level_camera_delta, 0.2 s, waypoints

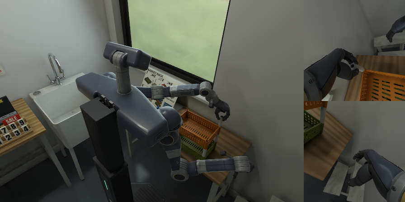R 466 1006 620, 0 100 0, 72 0 70, 76, tips 15 1 125, 24 92 126, 6 92 125, -10 40 66, -21 39 59. L 407 840 884, 4 100 -1, -99 4 13, 10, tips 15 -35 123, 24 -61 125, 5 -60 125, -10 -43 56, -22 -42 51. Base. Camera 1138, -2 62 79, 100 3 0

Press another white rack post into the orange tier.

R500500500500499500499t500500500i500500500m500500500r500500501l500500501 L500510501501500500490t501483494i499508497m500509496r500500500l501501501 B500500500
